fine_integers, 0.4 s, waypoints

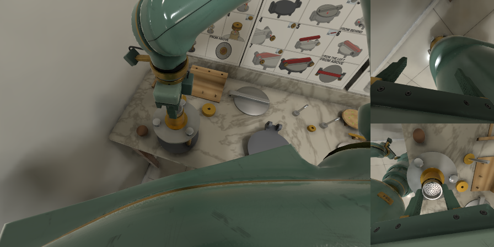R 338 -43 1025, 0 0 -100, 91 -41 0, 43. L 118 235 468, 0 0 -100, 0 -100 0, 110. Base. Head -15 64. Camera 126 -16 1351, 42 -11 -90, -26 -97 0
33758,-4264,102525,-26353,-17081,38,4341,11847,23473,46817,31415,9,-22,11000,0,0,0,-2607,11157

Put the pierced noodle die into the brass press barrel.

33865,-4267,102293,-26344,-17092,13,3751,11847,23466,46819,31415,6,-22,11000,21,-7,2,-2607,11142
